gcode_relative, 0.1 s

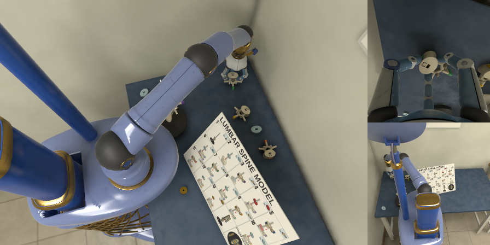R 567 344 40, 0 0 -100, -29 -96 0, 37, tips 0 -25 146, 24 13 146, -25 13 146. Base. Camera 206 -264 1001, 8 41 -91, 97 -25 -3

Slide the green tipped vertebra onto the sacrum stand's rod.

G91 G1 X-10.1 Y-0.9 Z20.7 A0.0 B-0.1 C3.3 S22.5
